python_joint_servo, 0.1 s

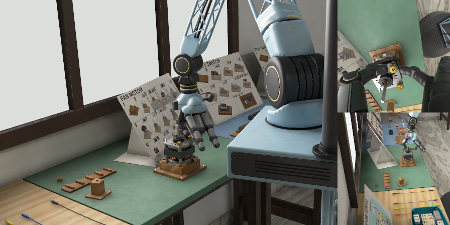R joints 53 36 22 126 -32 24 -148, 488 -288 920, 1 0 -100, -80 60 0, 25, tips 0 -25 158, 30 121 160, 0 23 160, -30 125 157. Torso joints 581. Base. Camera -184 1257 1524, 42 -86 -29, -90 -42 -6
arm.servo_j([0.917, 0.622, 0.378, 2.195, -0.558, 0.412, -2.588])
arm.gripper.move(0.025)
arm.move_thumb(0.000, -0.025, 0.158)
arm.move_index(0.030, 0.121, 0.160)
arm.move_middle(0.000, 0.023, 0.160)
arm.move_ring(-0.030, 0.125, 0.157)
torso.move(0.581)
base.move(0.000, 0.000, 0.000)

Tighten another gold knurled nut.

arm.servo_j([0.916, 0.621, 0.377, 2.195, -0.555, 0.411, -2.582])
arm.move_thumb(0.000, -0.026, 0.158)
arm.move_index(0.030, 0.125, 0.156)
arm.move_middle(0.000, 0.023, 0.159)
arm.move_ring(-0.030, 0.124, 0.157)
